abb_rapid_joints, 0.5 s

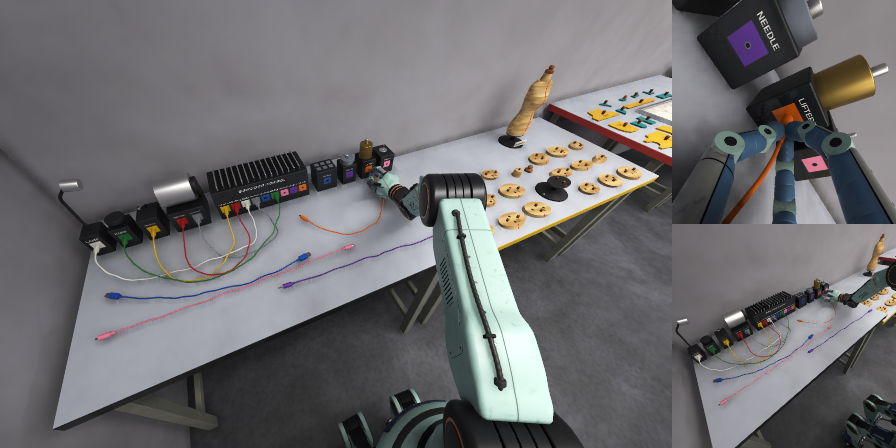R joints 25 67 67 -38 -49 83, 766 -259 46, 98 5 -18, 14 -83 54, 3, tips 0 -8 147, 7 5 148, -9 6 148. Torso joints 255. Base. Camera 45 181 681, 62 -24 -75, -37 -93 0
MoveAbsJ [25.3,66.7,67.3,-38.3,-49.0,83.0], vmax, fine, tool0;
g_MoveTo 2.6;
Set_thumb [0.0,-8.3,147.3];
Set_index [7.4,5.2,147.9];
Set_middle [-8.7,5.9,147.8];
Set_torso [254.9];
Set_base [0.0,0.0,0.0];

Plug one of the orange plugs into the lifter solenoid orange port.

MoveAbsJ [25.0,67.1,65.9,-38.7,-48.1,83.7], vmax, fine, tool0;
g_MoveTo 0.0;
Set_thumb [0.0,-5.2,143.9];
Set_index [6.1,1.5,143.2];
Set_middle [-0.3,-2.2,141.7];
Set_base [0.1,0.0,0.0];
